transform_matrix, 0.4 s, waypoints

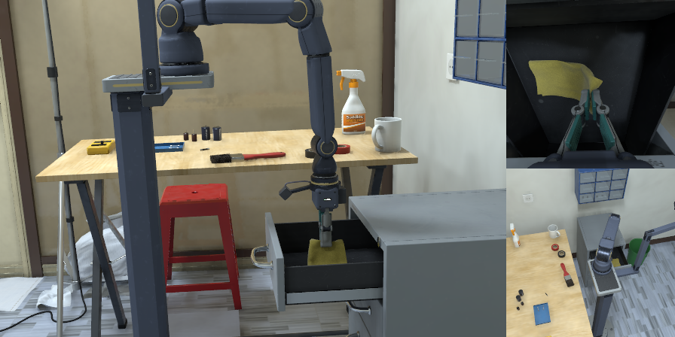R 430 -175 602, 1 0 -100, 0 100 0, 3. Camera 206 -1477 1090, 5 97 -23, 100 -6 -4
matrix: -1.000 0.002 0.005 0.430 0.002 1.000 -0.002 -0.175 -0.005 -0.002 -1.000 0.602; gripper: 0.003

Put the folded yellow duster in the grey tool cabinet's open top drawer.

matrix: -1.000 -0.009 0.007 0.430 -0.009 1.000 0.000 -0.144 -0.007 0.000 -1.000 0.575; gripper: 0.000
